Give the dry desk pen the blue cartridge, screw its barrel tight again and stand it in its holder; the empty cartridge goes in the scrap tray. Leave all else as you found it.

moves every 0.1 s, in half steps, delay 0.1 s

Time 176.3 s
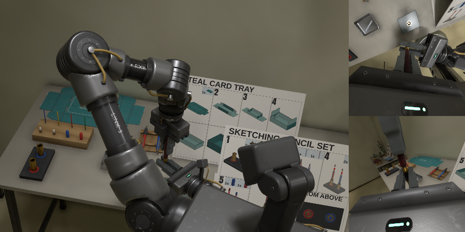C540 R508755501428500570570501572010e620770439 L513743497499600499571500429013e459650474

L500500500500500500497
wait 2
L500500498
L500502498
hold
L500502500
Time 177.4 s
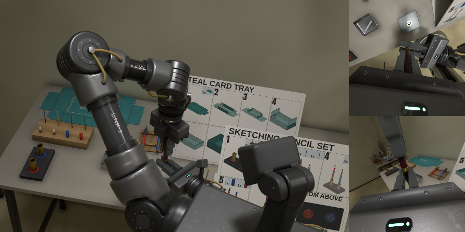C540 R508755501428500570570501572010e620770439 L513743497499600499571500429013e459650474

hold
L500504500
hold
hold
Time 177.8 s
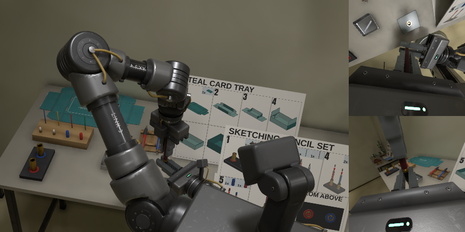C540 R508756501428500569569501572010e620770439 L513744497499600499571500429013e459650475

L500502500
hold
R500500500 L500500500
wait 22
L500498498500504500500
L500498498500516500500
L500500500500526500500
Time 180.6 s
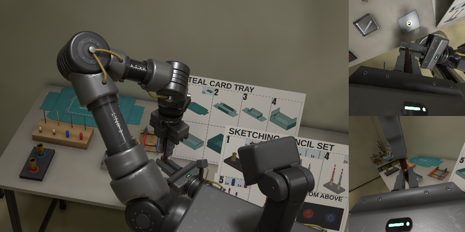C540 R508756501428500569569501572010e620770439 L513744497499600500569500428013e459650475

L500500500500532500500
L500500500500534500500
L500498500500534500500
L500498500500534500500
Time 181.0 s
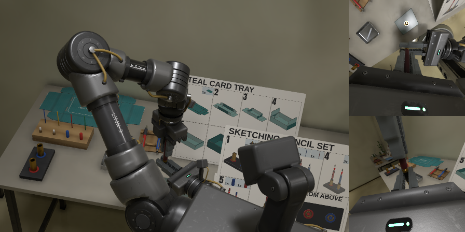C540 R508756501428500570570501572010e620770439 L513744497499600500550500413013e459650475

L500500500500534500500
L500500500500534500500
L500500500500534500500
L500498500500534500500
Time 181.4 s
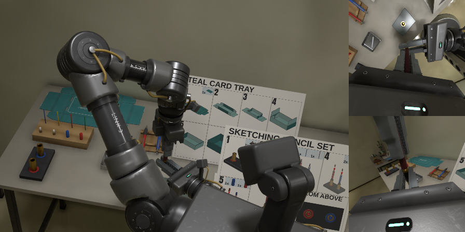C540 R508756502428500570570501572010e620770439 L513744497499600499528500404013e459650475

L500498498500534500500
L500498500500534500500
L502500500500534500500
L502500500500534500500
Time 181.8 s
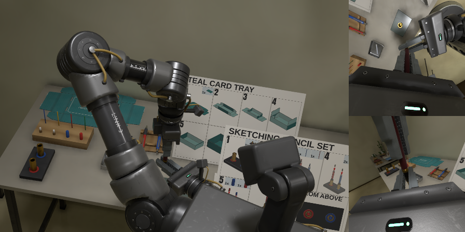C540 R508756501428500570570501572010e620770439 L513744497499600499505499400013e460650475

L500500500500534500500
L500498500500534500500
L500498500500534500500
L500500500500530500500
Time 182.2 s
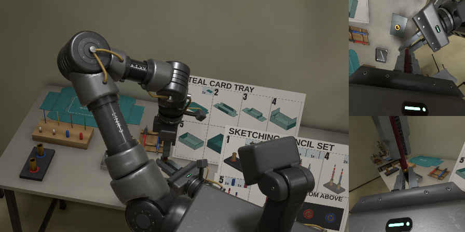C540 R508756502428500570570501572010e620770439 L513744497499600499485499401013e460650475

L500500500500518500500
hold
hold
hold
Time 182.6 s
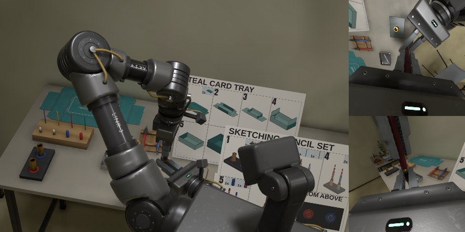C540 R508756502428500570570501572010e620770439 L513744497499600499474499403013e460650475

L500498500500524500500
L500498500500556500500
L500500500500580500500
L500500500500586500500
